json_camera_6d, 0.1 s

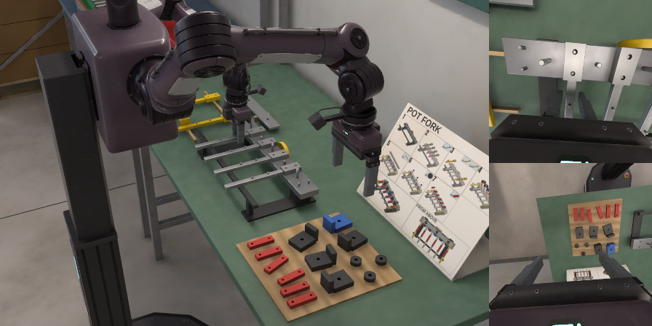R 222 24 1265, 2 84 55, -40 -50 77, 110. L -20 -84 1975, 2 83 55, 41 50 -77, 31. Base. Camera 1084, -3 -84 -55
{"right": {"position": [0.222, 0.024, 1.265], "rotation": [-0.917, 0.237, -0.321, -0.398, -0.496, 0.771], "gripper": 0.110}, "left": {"position": [-0.020, -0.084, 1.975], "rotation": [0.914, -0.241, 0.328, 0.406, 0.497, -0.767], "gripper": 0.031}, "base": [0.000, 0.000, 0.000]}

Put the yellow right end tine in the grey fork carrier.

{"right": {"position": [0.223, 0.024, 1.265], "rotation": [-0.917, 0.238, -0.321, -0.398, -0.496, 0.772], "gripper": 0.110}, "left": {"position": [-0.020, -0.087, 1.974], "rotation": [0.914, -0.242, 0.327, 0.406, 0.494, -0.769], "gripper": 0.031}, "base": [0.000, 0.000, 0.000]}
